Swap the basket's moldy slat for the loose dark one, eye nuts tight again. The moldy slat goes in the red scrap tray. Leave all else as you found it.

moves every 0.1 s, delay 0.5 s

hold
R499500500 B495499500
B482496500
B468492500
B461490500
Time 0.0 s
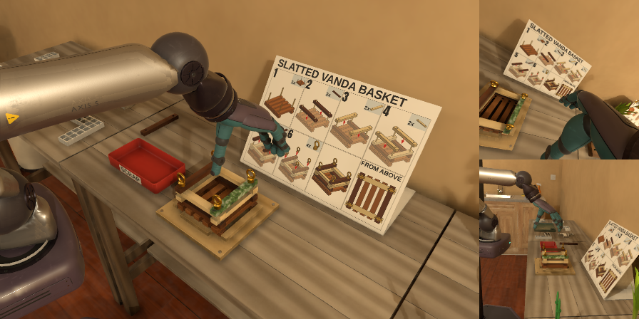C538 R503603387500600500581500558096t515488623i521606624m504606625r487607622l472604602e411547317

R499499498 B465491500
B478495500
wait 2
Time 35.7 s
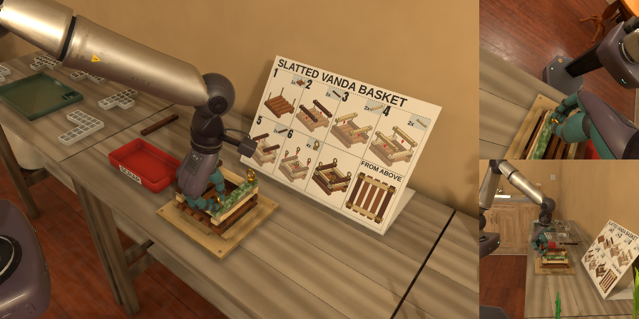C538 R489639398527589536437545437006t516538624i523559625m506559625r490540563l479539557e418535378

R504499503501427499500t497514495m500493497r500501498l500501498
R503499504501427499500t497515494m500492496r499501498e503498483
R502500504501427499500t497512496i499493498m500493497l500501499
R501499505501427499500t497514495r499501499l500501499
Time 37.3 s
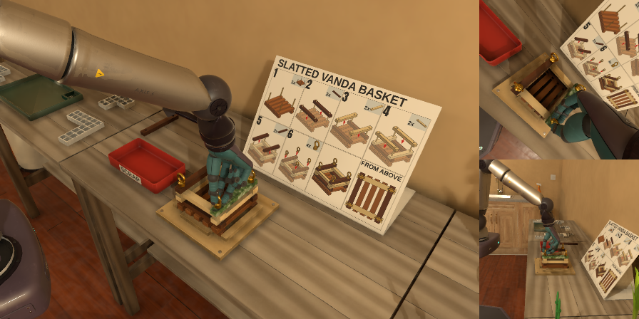C538 R490639400481589459549545575005t516538625i524558625m506559625r490543556l478541551e424535359

R501498495527475512500m499490495
R501498495527476514500
R501498496522478513500t502511496m499490495
R500497498513481508500
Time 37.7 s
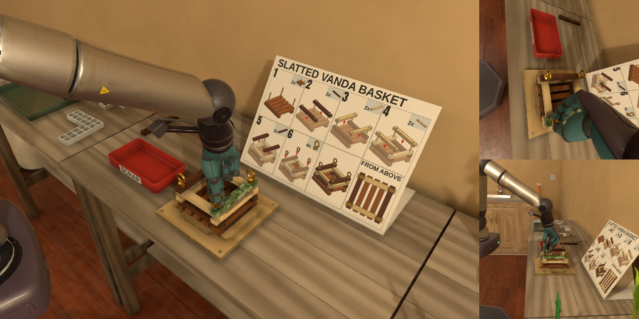C538 R489639400510593464488537592000t514542624i524556625m506558625r490543556l478541551e427537350

R499495500505484504500
R499493500501485501500t502509497i499497499
R499494500500488501500t502506498i499499499m499492495
hold
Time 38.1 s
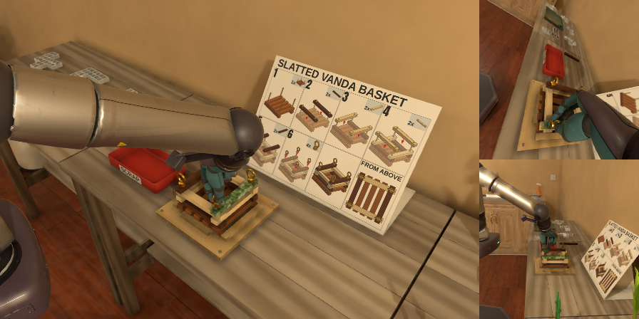C538 R489638399503600497458504591000t512543623i523554624m506557625r490543556l478541551e436546335

R499499500500497500500
Ri500498500
R499499500
hold
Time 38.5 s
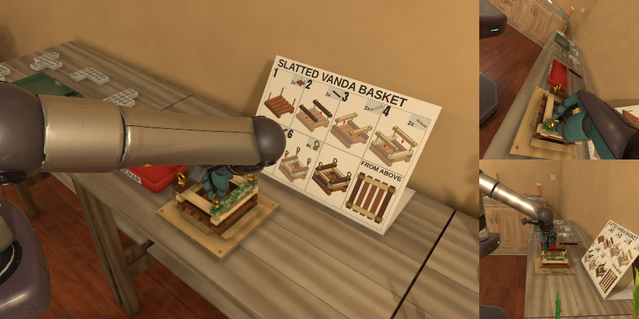C538 R489637399497600505441495580000t513543623i523554624m507557625r490543556l478541551e442553331

hold
hold
Rt502505498m499491495
hold
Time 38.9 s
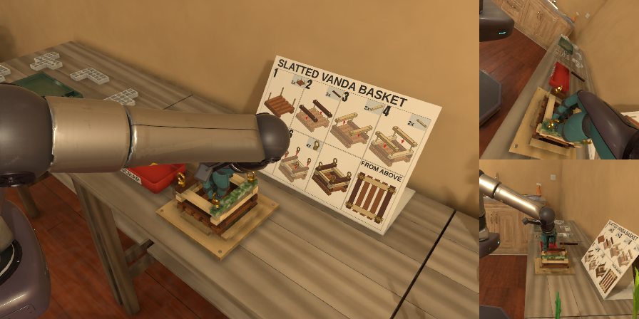C538 R489636399497600505437494578000t514543623i523555624m507557625r490543556l478541551e444554331

hold
hold
hold
hold
hold
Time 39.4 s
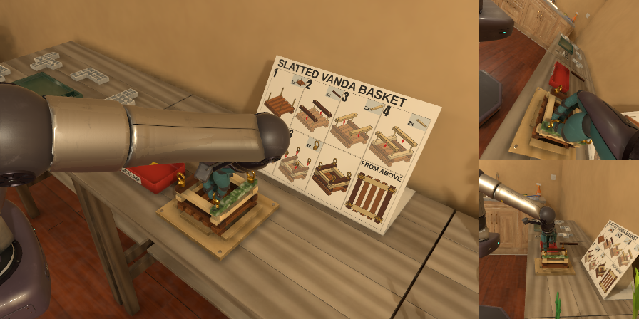C538 R489636399497600505437495578000t514542623i523555624m506557625r490543556l478541551e444554332

R499485500
R501471498
R512465488500503500500
R525473477500506500500
R535494468500509500500
R538516466500510500500t502506499i499497499
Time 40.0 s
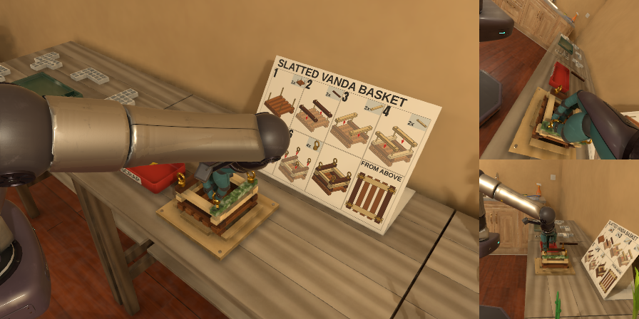C538 R489636399497600505437494578000t514542623i523555624m506556625r490543556l478541551e444554332

R533537471500511500500
R525551477500511500500t502506498
R518557483500509500500t502507498
R513556487500508500500t501508497i500496499m500490495
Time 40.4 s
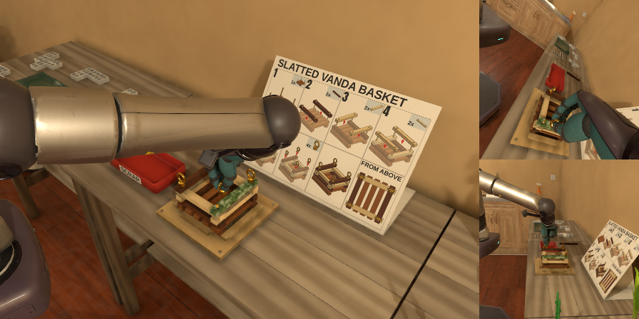C538 R494626395497600505441495580000t514542623i523555624m506556625r490543556l478541551e441552331

R509549492t501510496i499495498m499490494
R505542495500504499500t501511496m499489494
R501535498t501507498i500498499m499491495
R499528499i500497499r500500501l500500501
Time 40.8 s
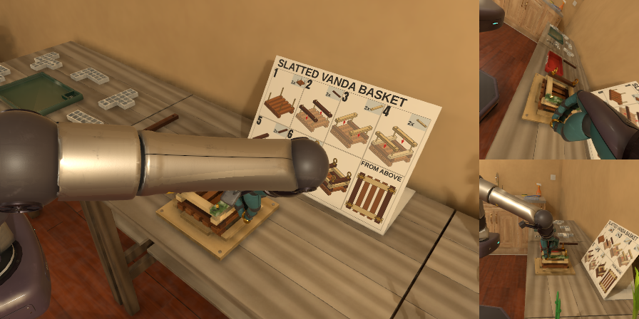C538 R506639385497600505451494587000t515542624i523555624m506556625r490543556l478541551e447559327

R499518500t500506498i500497499m500495497
Rr500500499
Rr500500499l500500499
Rt499508497i499496498m500494497
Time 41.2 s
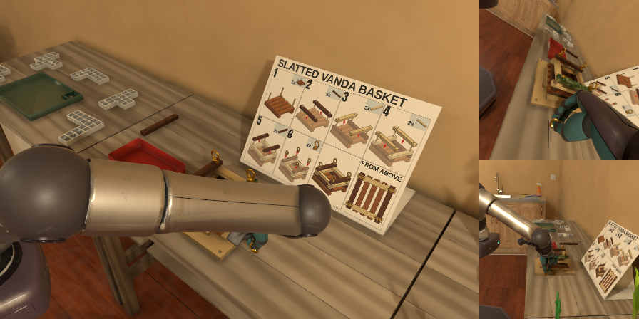C538 R509656382497600506457494590000t515543623i522554624m506554623r490543556l478541551e452567325

Rt499510496i499495498m499493497
Rt500512496i499494498
R499499500
Rt499511496m500492496
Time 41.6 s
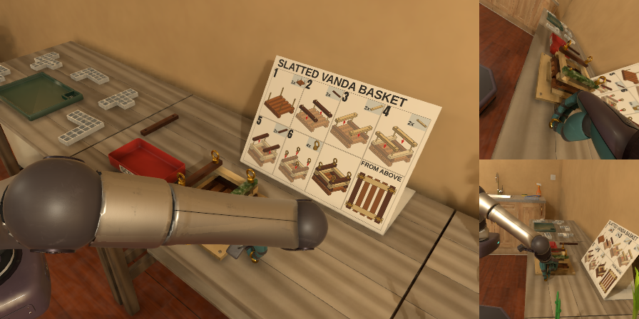C538 R509662382498600506457494590000t516542624i523554624m506554623r490543556l478541552e454571324

hold
hold
hold
hold
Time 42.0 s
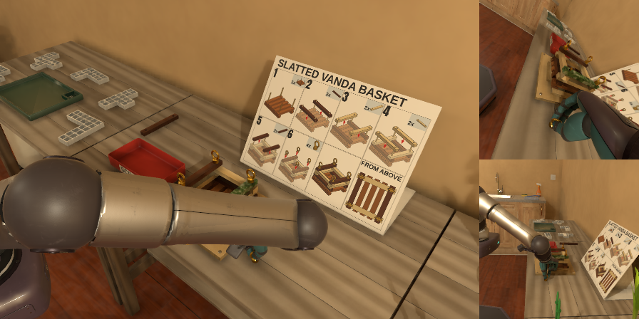C538 R509662382498600505458494590000t516543624i523554624m505554624r490543556l478541551e454571324

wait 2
Rt499508497i499496498m499495497
Rt500502499i500499499m500498499
Rt500499500i500501500m500501500
Rt500497500i500503500m500503500
Rt500493500i500506500m500505500
Rt499478500i500519501m500519501r500498503l500499501
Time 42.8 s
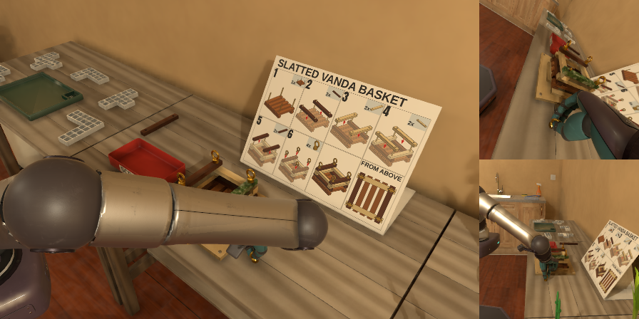C538 R509662382498600505457494590000t516543624i523554624m506554624r490543556l478541551e454570324

Ri500515501m500515501r500498507l501498505
Rt500488500r500498506l501499504
Rt500497500r500500502l501499506
Rr500500502
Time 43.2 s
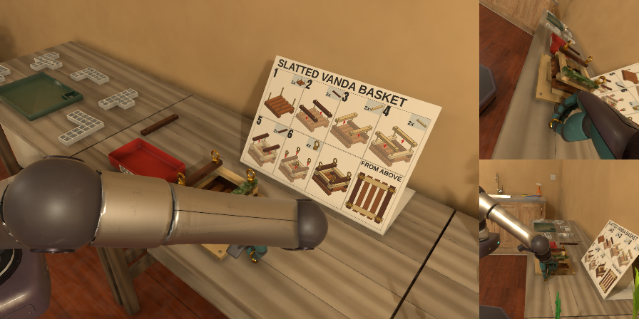C538 R509662382498600506457494590000t516541624i523556624m506556624r490543556l478541551e454571324

R499495500r500500502l500500504
R499481501499502500500l500500502
R498467502499508500500r500500502
R498460505497525499500r500500502
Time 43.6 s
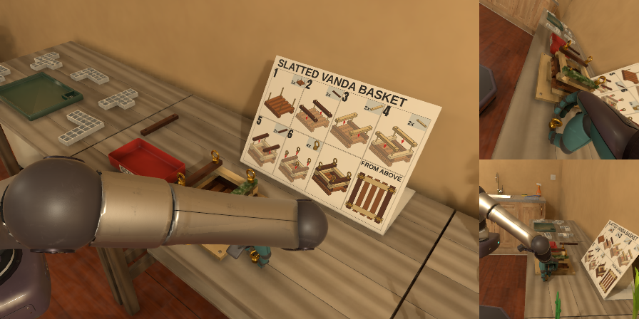C538 R509662382498600506457494590034t515522624i523572625m506571625r490541561l478540554e454571324

R497462508495542498500
R498466510493555498500
R498470511492561499500
R499472511492563501500
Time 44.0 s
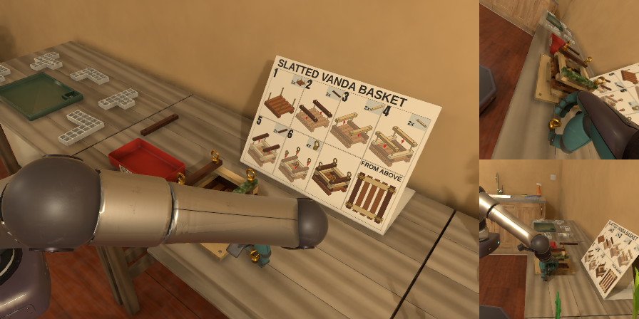C538 R509660382498600505458494591036t515521624i523573625m506572625r490540564l478539559e454570324

R499473511493562502500
R499474510494559502500
R500476510495555503500
R501477510496553503500
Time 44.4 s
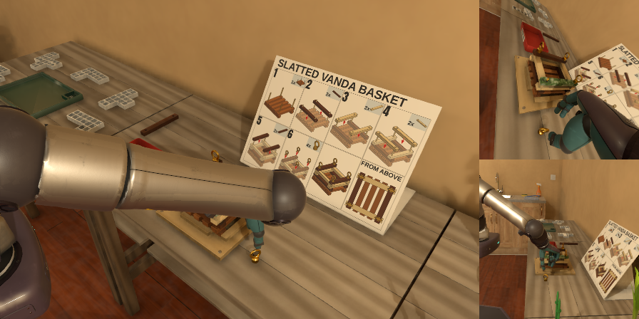C538 R509649384500600501488499599036t515521624i523573625m506572625r490540566l478539560e442554327

R501479511496551504500
R501480511496552505500
R501482512497554506500
R501484513498558506500
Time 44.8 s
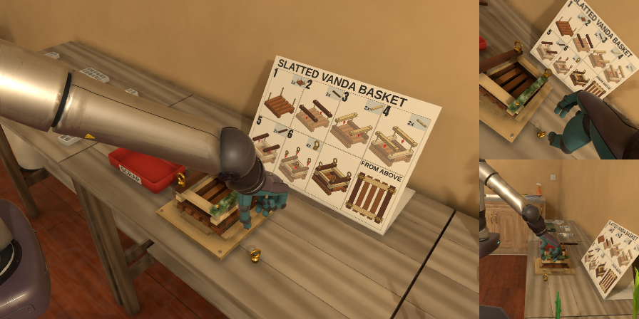C538 R509639387494599492564510576036t515521624i523573625m506572625r490540566l478539560e426537345

R500487516499561507500
R499489518500563507500
R498492519501564507500
R497495521503564507500
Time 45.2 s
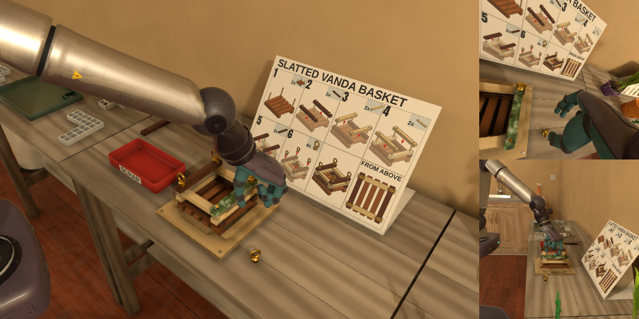C538 R508632391484599495596517524036t515521624i523573625m506572625r490540566l478539560e417532363

R496498523504564506500
R495500525506563506500e521519524
R494501526507563504500
R493501526507563503500
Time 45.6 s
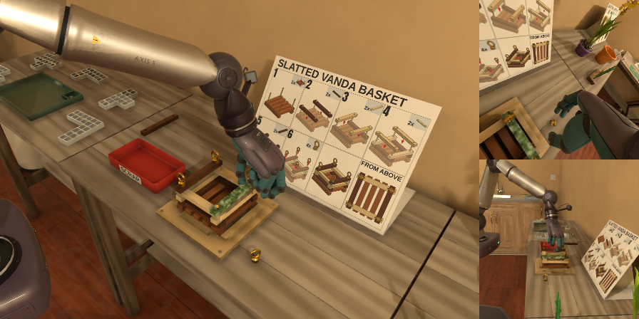C538 R508627397477597510587525457036t515521624i523573625m506572625r490540566l478539560e418535377

R492504526507563501500
R493508526507561500500
R494519521506549499500
R495529515504535499500
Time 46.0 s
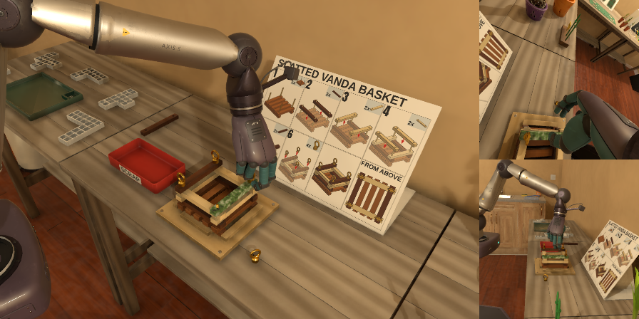C538 R508626406486594531532534411036t515521624i523573625m506572625r490540566l478539560e423540387

R497534507503519500500
R499532502
R499521500501502500500
hold
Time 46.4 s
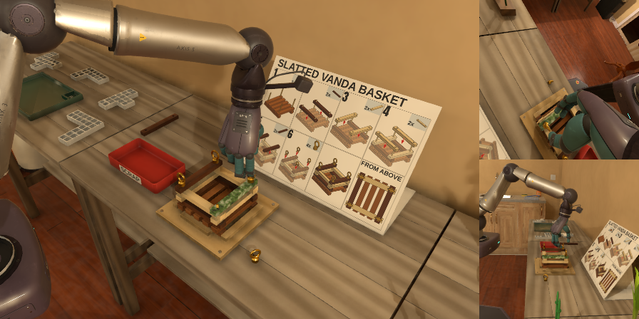C538 R507626414509591540472541413036t515521624i523573625m506572625r490540566l478539560e427545393

hold
hold
Ri501502501
hold
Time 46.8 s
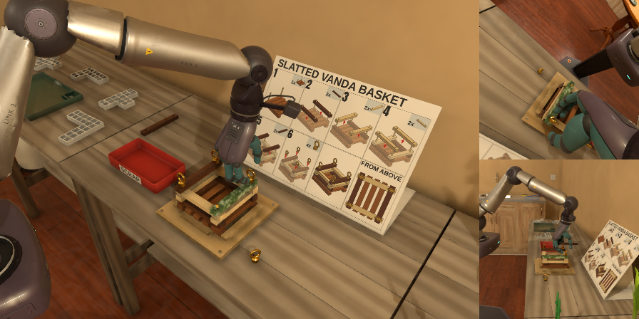C538 R507637420525589538441545433036t515521624i523573625m506572625r490540566l478539560e429548396

Ri501503501
hold
Ri501504501
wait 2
R501501499i500505500
R502501499
hold
Ri501505501
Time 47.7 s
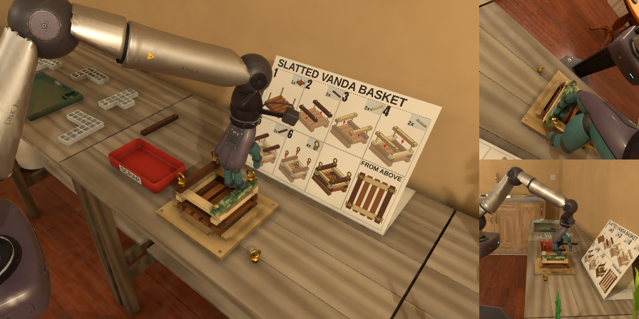C538 R506639419525589537440545433035t515521624i524571625m506572625r490540566l478539560e429548397

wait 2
Rt500504501i501498501m500496501
Rt500504500i501497500
Rt500505500i500496500m500495500
Rt500505500i500496500m500494500
Rt500504500i500496501m500494500
Rt500504500i500496500m500495500
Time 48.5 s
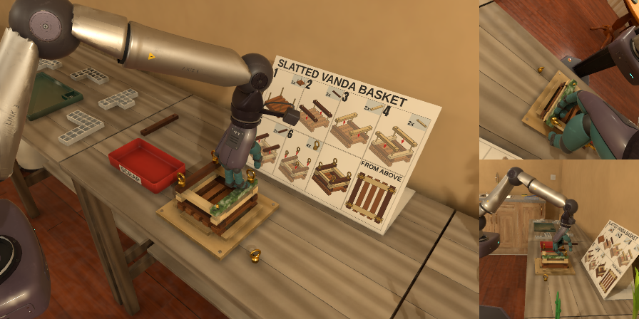C538 R507639420525589537440545433036t515521624i523572625m506572625r490540566l478539560e430549397

Rt500504500i500495500m500494500
Rt500504500i500494500m500494500
Rt500505500i500495500m500499500
R500499500t500505500i500494500
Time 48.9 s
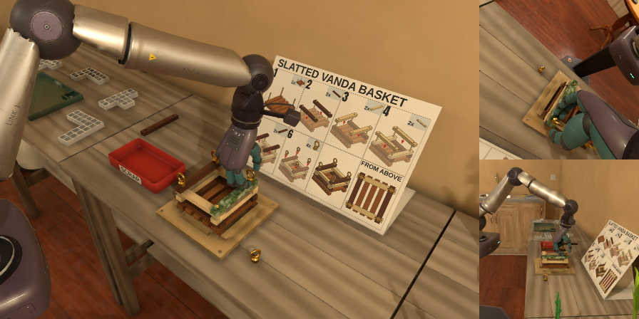C538 R507640419525589537441545433025t515527624i524567625m506566625r490540566l478539560e430549397

Rt500505500
Rt500505500i500499499m500500499
Rt500501499i499497499m500498499
Rt500507497i499494498m500494497r500500499l500500499
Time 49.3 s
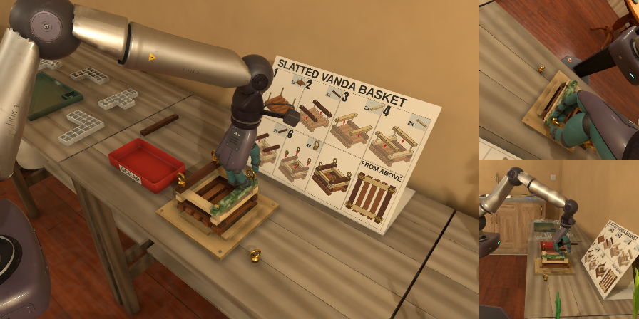C538 R507640419525589538441545433014t515532624i524561626m506560626r490540566l478539560e430549397

Rt501511496i498492498m500491497r500500497l501500497
Rt501512496
R501500499501494499500t501513495i498492497m499491496r500500497l501501497
R502500499501483499500t501515495m499490496r500500497
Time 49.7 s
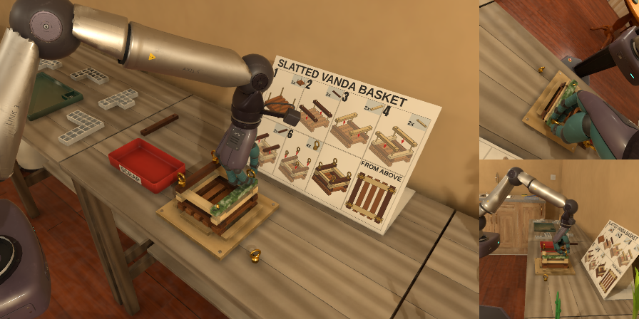C538 R507640419525589538441545433008t515537625i524558626m506561626r490540566l478539560e430549397

R503500498501466499500i498491497l500500498
R505500499501448499500t501516494r500500497l500500498
R506500499501435499500l500500498
R507500500501429499500r500501497l500501498
R506500502500427499500
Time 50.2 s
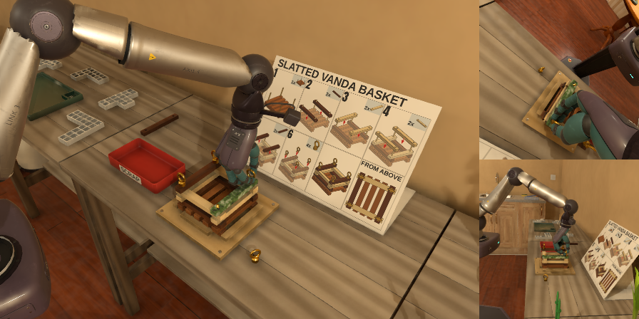C538 R507640419525589538442545432006t515537624i524556626m506560626r490540563l479539556e430549397

R506500503500426499500
R505499504500426499500r499501498l500501498
R503499505501426500500
R502499505501426500500e509497476
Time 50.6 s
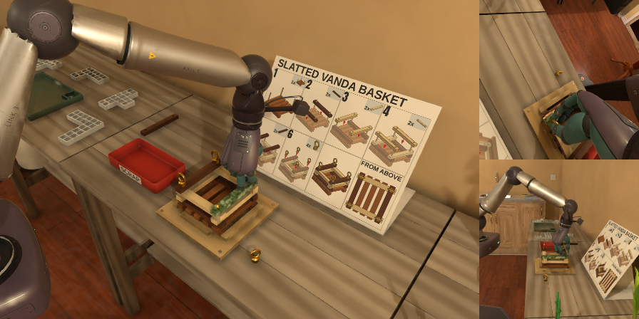C538 R507640419507589545474545415005t516538624i524556626m505559626r490540560l479540554e430548394

R501499505501426500500t500514495i499493497m501493496r500502499e511498475
R499499505501426500500t499512496m501494497e512499475
R498499505501427500500t500514495m500493497r500501500e513501476
R497499504501427500500t499511496i498495498m500494497e514503475
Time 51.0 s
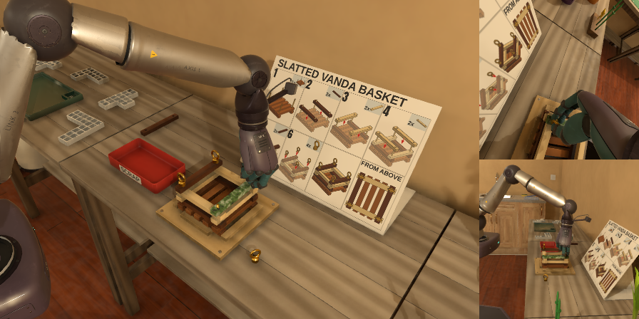C538 R508640420467589531556545430005t516537624i524555626m505559625r490541557l478541552e432546390

R496499504500427500500t499512496e516505475
R495499502500426500500t499511496e517506475
R494500501500426500500t499513496i499493498
R494500500500426500500t500515495m499493498
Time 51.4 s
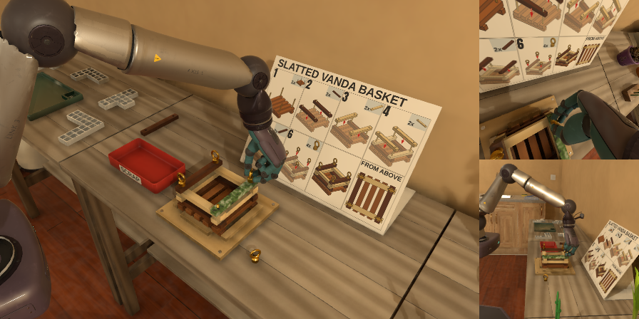C538 R508640420455589494589545499005t516537624i524555625m506559625r490543555l478542551e435545382

R494500498500427501500t500517494i498492497m499493497
R495500497499427501500
R495500496499427501500m500493497
R496500494499426500500i498491497
